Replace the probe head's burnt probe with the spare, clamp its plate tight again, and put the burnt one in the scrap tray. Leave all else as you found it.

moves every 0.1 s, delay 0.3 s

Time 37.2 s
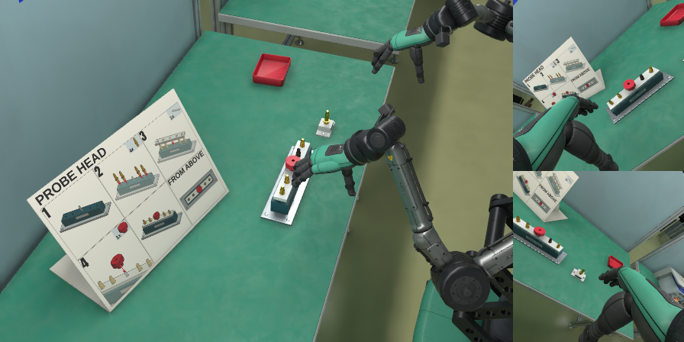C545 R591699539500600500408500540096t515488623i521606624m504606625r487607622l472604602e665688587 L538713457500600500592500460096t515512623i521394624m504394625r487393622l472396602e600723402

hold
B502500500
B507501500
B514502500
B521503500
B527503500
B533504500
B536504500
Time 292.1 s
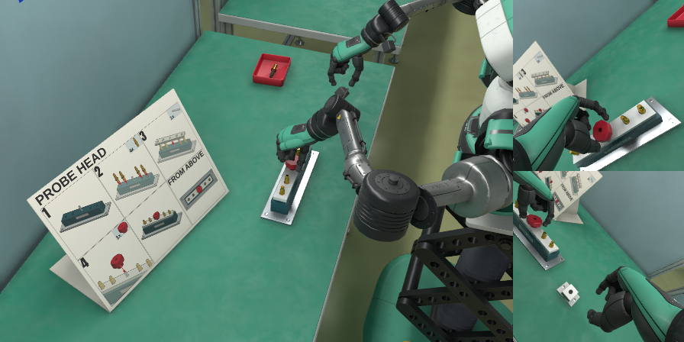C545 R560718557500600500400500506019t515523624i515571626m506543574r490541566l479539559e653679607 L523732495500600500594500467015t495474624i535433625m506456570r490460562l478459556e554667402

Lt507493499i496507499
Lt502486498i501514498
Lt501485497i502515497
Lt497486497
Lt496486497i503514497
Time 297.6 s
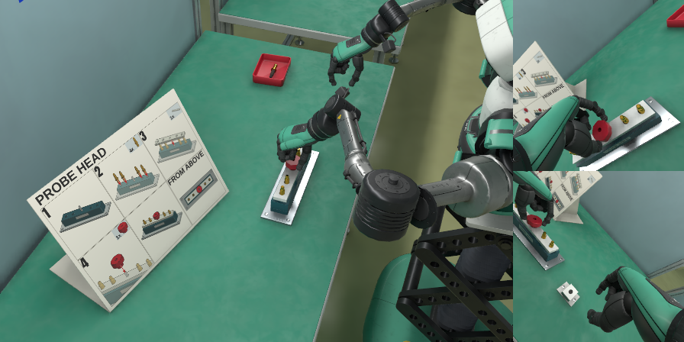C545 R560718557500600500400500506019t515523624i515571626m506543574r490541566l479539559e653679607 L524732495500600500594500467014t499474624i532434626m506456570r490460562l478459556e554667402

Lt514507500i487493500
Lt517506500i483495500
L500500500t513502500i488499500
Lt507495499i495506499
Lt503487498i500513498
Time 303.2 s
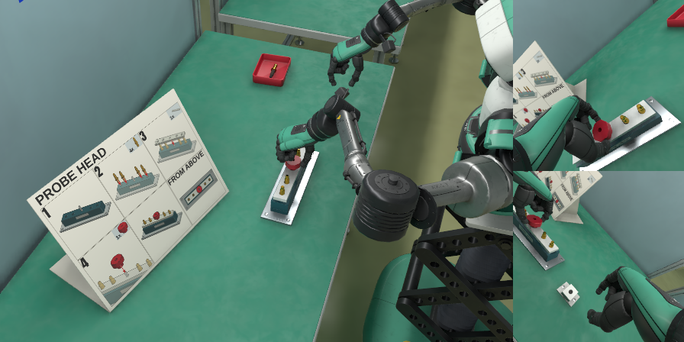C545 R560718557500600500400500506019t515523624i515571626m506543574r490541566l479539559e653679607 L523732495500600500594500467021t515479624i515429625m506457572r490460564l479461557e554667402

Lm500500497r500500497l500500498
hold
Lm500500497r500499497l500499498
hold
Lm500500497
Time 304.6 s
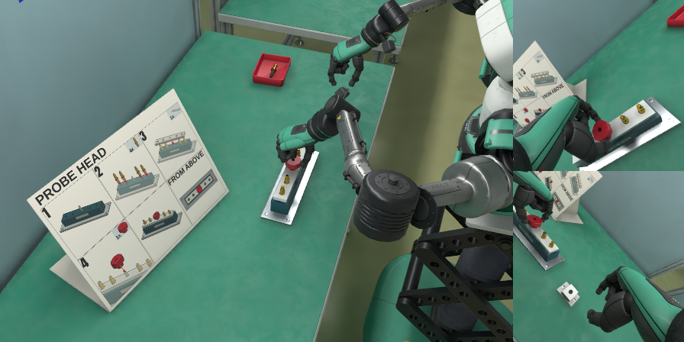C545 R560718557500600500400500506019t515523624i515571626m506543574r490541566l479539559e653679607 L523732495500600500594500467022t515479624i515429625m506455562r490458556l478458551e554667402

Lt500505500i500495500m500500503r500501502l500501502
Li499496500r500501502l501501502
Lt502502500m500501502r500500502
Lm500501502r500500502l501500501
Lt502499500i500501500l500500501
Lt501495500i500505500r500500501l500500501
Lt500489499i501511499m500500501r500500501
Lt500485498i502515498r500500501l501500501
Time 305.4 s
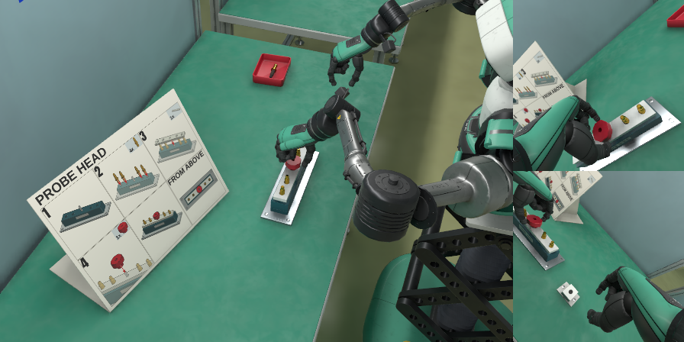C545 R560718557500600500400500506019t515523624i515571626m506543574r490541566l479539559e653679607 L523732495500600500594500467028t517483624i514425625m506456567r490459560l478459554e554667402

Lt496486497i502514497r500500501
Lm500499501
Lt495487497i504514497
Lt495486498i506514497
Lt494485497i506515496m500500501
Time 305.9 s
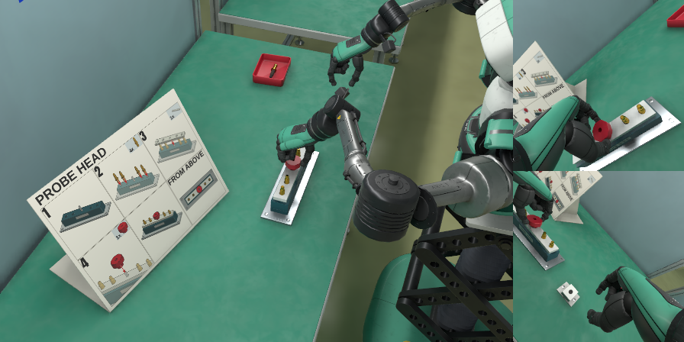C545 R560718557500600500400500506019t515523624i515571626m506543574r490541566l479539559e653679607 L523732495500600500594500467021t516478624i514430625m506456568r490459561l479459555e554667402

Lt494483497i505515496r500500501
Lt495482498i504516496l500500501
Lt497482498i503516496
Lt499482498i500516496
Lt496497500i504502500
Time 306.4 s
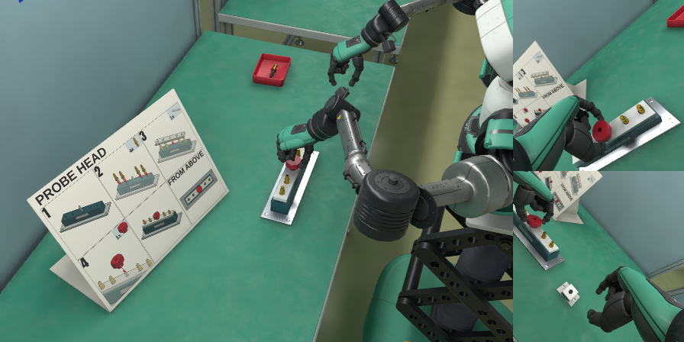C545 R560718557500600500400500506019t515523624i515571626m506543574r490541566l479539559e653679607 L524732495500600500594500467017t504476624i526432625m506455569r490459562l478459555e554667402

Lt496501500i504499500
Lt496503500i504497500
Lt501505500i499495500
Lt509508500i491492500
Lt517508500i483492500
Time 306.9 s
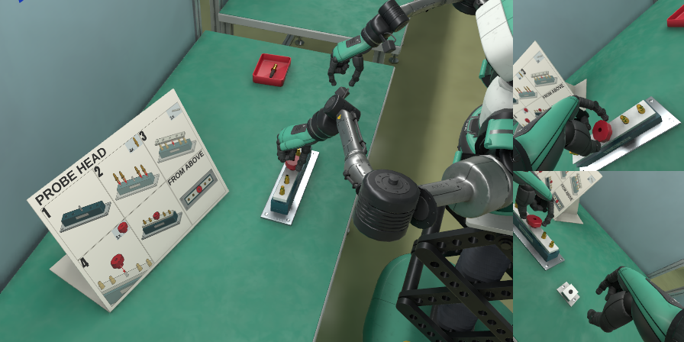C545 R560718557500600500400500506019t515523624i515571626m506543574r490541566l479539559e653679607 L523732495500600500594500467013t496473624i534435625m506455569r490459562l478459556e554667402

Lt518506500i482495500
Lt512500500i489501500
Lt506492499i497508499
Lt502486498i501514498
Lt501485497i502515497
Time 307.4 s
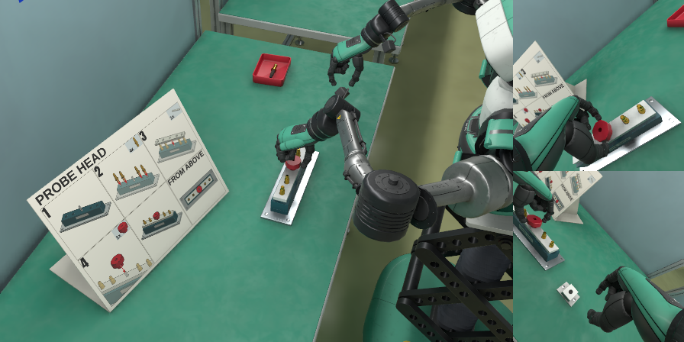C545 R560718557500600500400500506019t515523624i515571626m506543574r490541566l479539559e653679607 L523732495500600500594500467027t515482624i515425625m506455569r490459562l478459556e554667402

Lt497486497
Lt496486497i503514497
Lt495486497i505514497
Lt495485497i506515497
Lt495483498i506516497
Lt495482498i504516496
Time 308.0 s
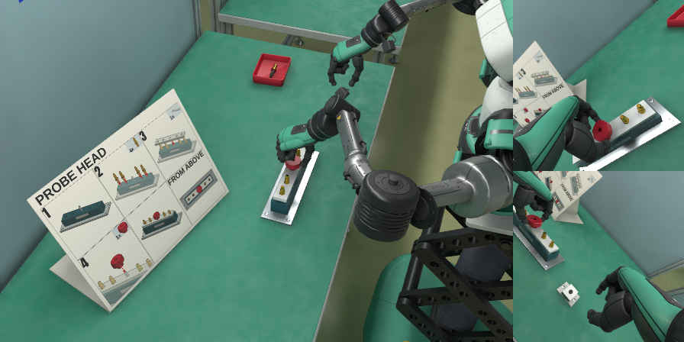C545 R560718557500600500400500506019t515523624i515571626m506543574r490541566l479539559e653679607 L523732495500600500594500467022t515479624i515429625m506455569r490459562l478459556e554667402

Lt497481498i503517496
Lt499482498
Lt502483498i499516496
Lt496499500i504501500
Lt495502500i504498500
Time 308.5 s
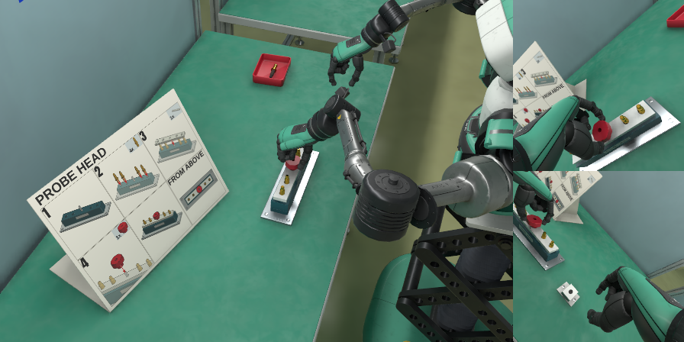C545 R560718557500600500400500506019t515523624i515571626m506543574r490541566l479539559e653679607 L524732495500600500594500467014t501474624i529434625m506455569r490459562l478459556e554667402

Lt498504500i501496500
Lt506507500i495493500
Lt514509500i486491500
Lt519508500i482493500
Lt515503500i486498500
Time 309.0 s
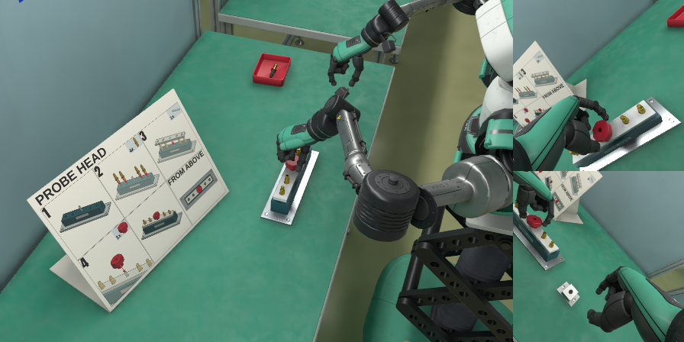C545 R560718557500600500400500506019t515523624i515571626m506543574r490541566l479539559e653679607 L523732495500600500594500467015t495474624i534434625m506455569r490459562l478459556e554667402

Lt509496499i494505500
Lt503488498i500512498
Lt501484497i502515497
Lt497486497i502514497
Lt496487497
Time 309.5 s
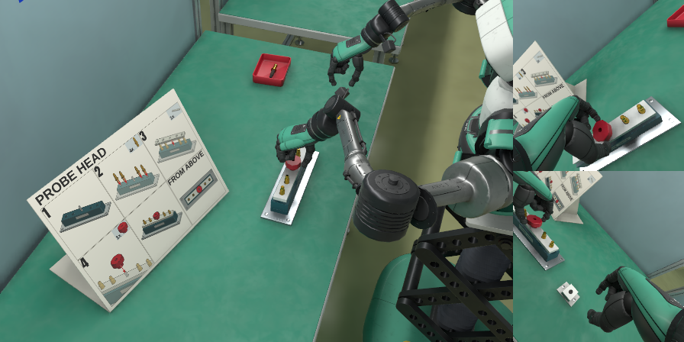C545 R560718557500600500400500506019t515523624i515571626m506543574r490541566l479539559e653679607 L523732495500600500594500467025t517481624i514427625m506455569r490459562l478459556e554667402

Lt495486497i503514497
Lt494486498i505514497
Lt494484498i506515497
Lt494483498i506516497
Lt496482497i505517496
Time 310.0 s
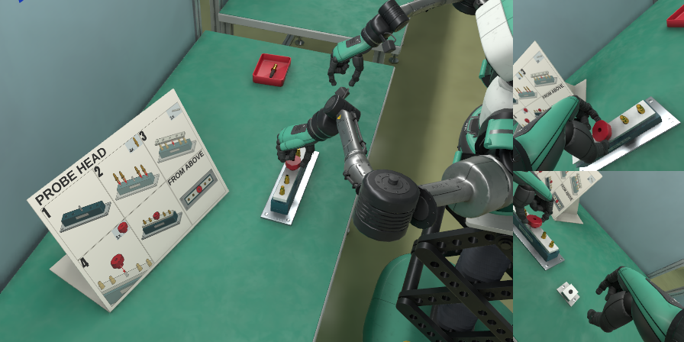C545 R560718557500600500400500506019t515523624i515571626m506543574r490541566l479539559e653679607 L523732495500600500594500467021t513478624i516429625m506455569r490459562l478459556e554667402

Lt498481498i502517496
Lt500482498i499516496
Lt496498500i503502500
Lt495502500i504499500
Lt497503500i504498500
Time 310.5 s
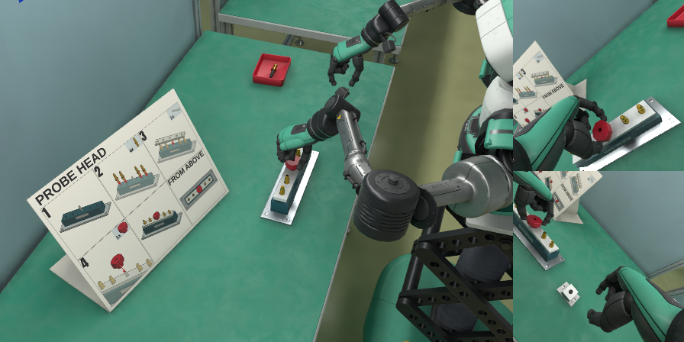C545 R560718557500600500400500506019t515523624i515571626m506543574r490541566l479539559e653679607 L523732495500600500594500467012t499472624i531435625m506455569r490459562l478459556e554667402

Lt502505500i498495500
Lt511508500i489492500
Lt518508500i482492500
Lt518506500i483495500
Lt511499499i491502499
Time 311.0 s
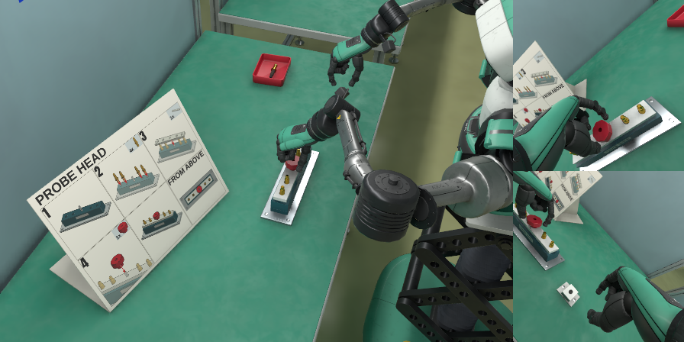C545 R560718557500600500400500506019t515523624i515571626m506543574r490541566l479539559e653679607 L523732495500600500594500467021t499478624i530429626m506455569r490459562l478459556e554667402

Lt505491499i498510499
Lt501485498i501515498
Lt497486498i502514498
L500500500
Lt496487497i504514497
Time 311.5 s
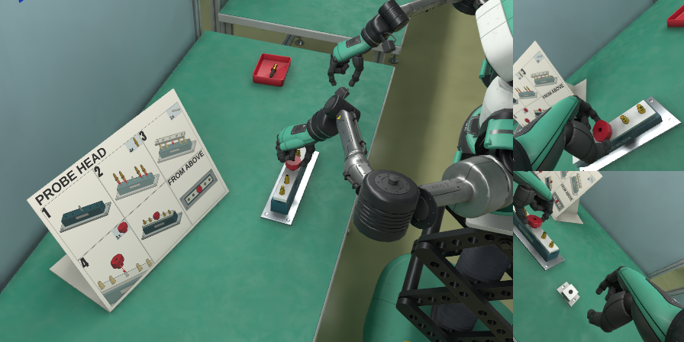C545 R560718557500600500400500506019t515523624i515571626m506543574r490541566l479539559e653679607 L523732495500600500594500467022t517479624i514429625m506455569r490459562l478459556e554667402

Lt496486497i505514496
Lt495485497i506515496
Lt494484497i505515496
Lt495482498i504516496
Lt497482498i503516496
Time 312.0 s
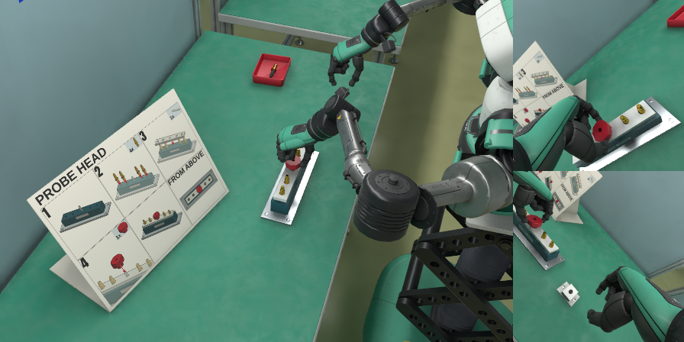C545 R560718557500600500400500506019t515523624i515571626m506543574r490541566l479539559e653679607 L523732495500600500594500467020t510478624i520431625m506455569r490459562l478459556e554667402

Lt500482499i501516497
Lt496497500i504503500
Lt496500500i504499500
Lt495502500i503497500
Lt499504500i500496500
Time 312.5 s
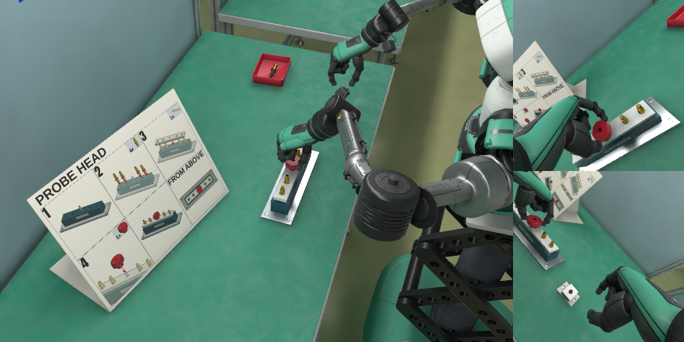C545 R560718557500600500400500506019t515523624i515571626m506543574r490541566l479539559e653679607 L524732495500600500594500467012t498472624i532436626m506455569r490459562l478459556e554667402

L501500500t508507500i493493500
Lt516509500i485492500
Lt519507500i482494500
Lt514502500i488499500
Lt507494499i495507499
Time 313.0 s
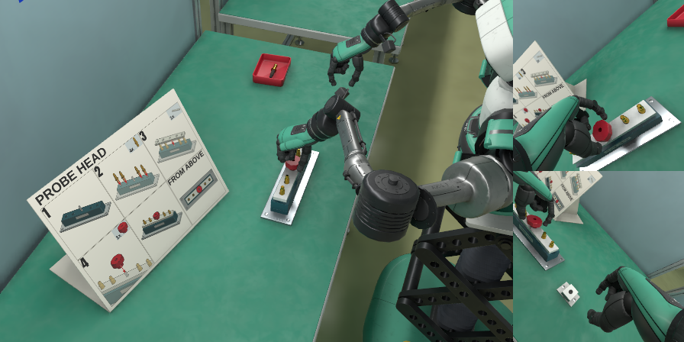C545 R560718557500600500400500506019t515523624i515571626m506543574r490541566l479539559e653679607 L523732495500600500594500467021t501478624i530429626m506455569r490459562l478459556e554667402

Lt502487498i500513498
Lt500485497i501515497
Lt497486497i502514497
Lt496487497i503514497
Lt495486497i505515497
Lt494485497i505515496
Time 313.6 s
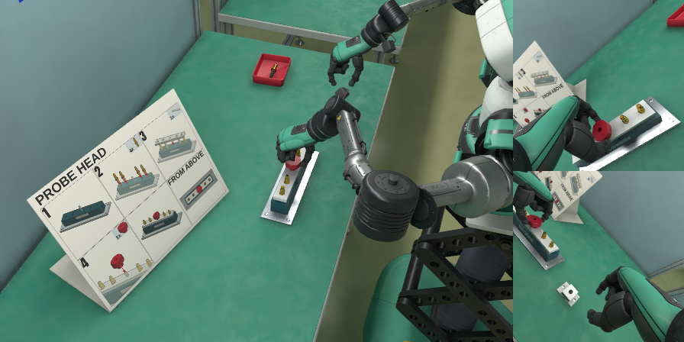C545 R560718557500600500400500506019t515523624i515571626m506543574r490541566l479539559e653679607 L523732495500600500594500467022t517479624i514429625m506455569r490459562l478459556e554668402

Lt494484497i506516496
Lt495483498i505517496
Lt496482498i504517496
Lt498482499i501517497
Lt501483498
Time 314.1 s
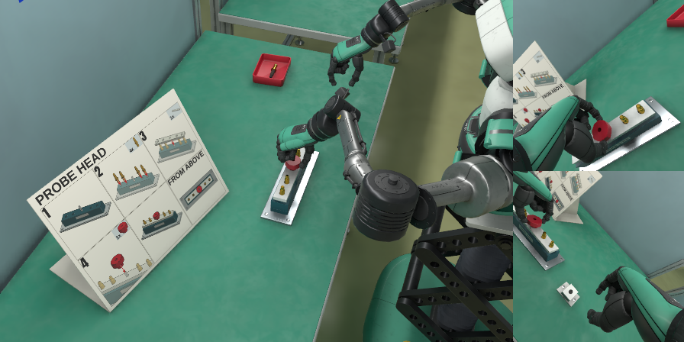C545 R560718557500600500400500506019t515523624i515571626m506543574r490541566l479539559e653679607 L524732495500600500594500467020t507477624i523431625m506455569r490459562l478459556e554668402

Lt496499500i503501500
Lt495502500i504498500
Lt497503500i503497500
Lt504506500i497494500
Lt513508500i488492500
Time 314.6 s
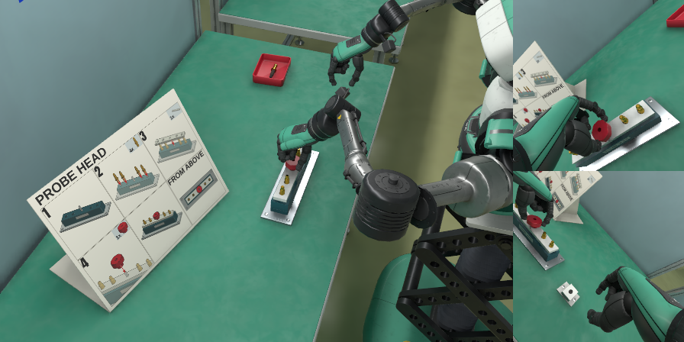C545 R560718557500600500400500506019t515523624i515571626m506543574r490541566l479539559e653679607 L524732495500600500594500467013t497473624i532435626m506455569r490459562l478459556e554667402

Lt519508500i482493500
Lt517504500i485497500
Lt509498499i492503499
Lt503490498i498511498
Lt501485497i502515497
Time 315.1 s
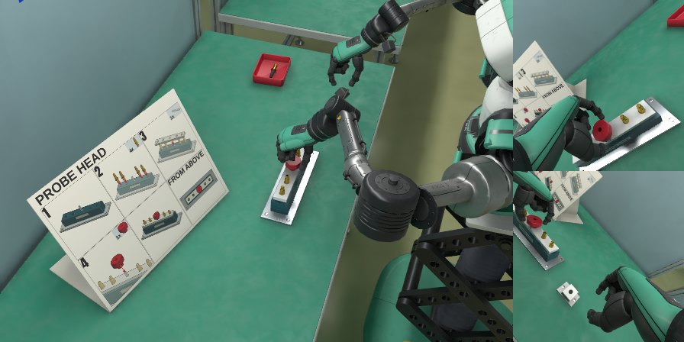C545 R560718557500600500400500506019t515523624i515571626m506543574r490541566l479539559e653679607 L523732495500600500594500467025t508481625i522426626m506455569r490459562l478459556e554668402

Lt497487498i502514498
Lt497487498
Lt496487498i504514497
Lt495486497i505515496
Lt494485497i506515496
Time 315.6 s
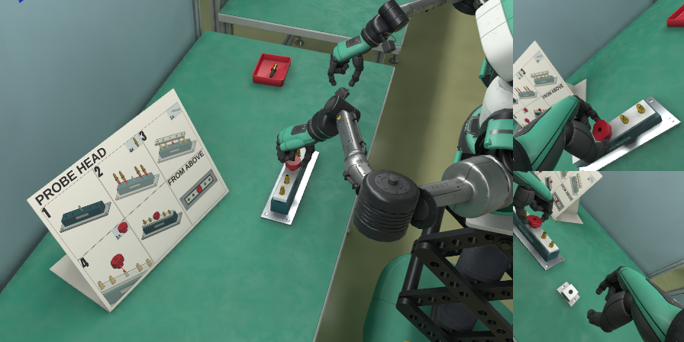C545 R560718557500600500400500506019t515523624i515571626m506543574r490541566l479539559e653679607 L523732495500600500594500467021t516478624i515429626m506455569r490459562l478459556e554668402

Lt494483497i505516496
Lt495482498i504516496
Lt497482498i503517496
Lt500482498i501517496
Lt496497500i504503500
